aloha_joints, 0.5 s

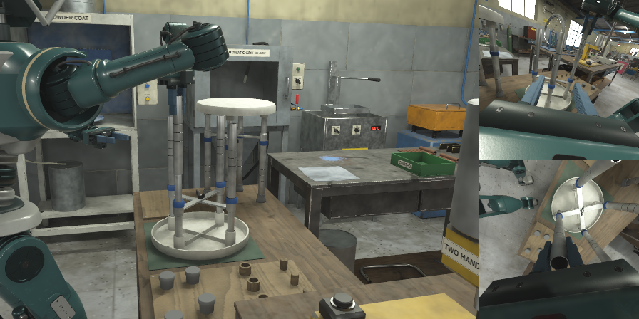R joints 119 53 -100 114 -69 95 -37, 393 -214 436, 0 0 -100, 99 12 0, 27. L joints 69 59 -102 90 12 54 -128, 458 143 292, 12 -99 0, -99 -12 0, 56. Torso joints 448. Base. Camera -476 -1082 607, 78 58 -25, 60 -80 2
[1.202, 1.030, -1.785, 1.576, 0.214, 0.942, -2.240, 0.51, 2.084, 0.920, -1.750, 1.986, -1.197, 1.660, -0.639, 0.24, 0.448, 0.000, 0.000, 0.000]

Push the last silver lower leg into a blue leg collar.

[1.202, 1.030, -1.785, 1.576, 0.214, 0.942, -2.240, 0.51, 2.070, 0.928, -1.756, 2.002, -1.212, 1.646, -0.633, 0.00, 0.448, 0.000, 0.000, 0.000]
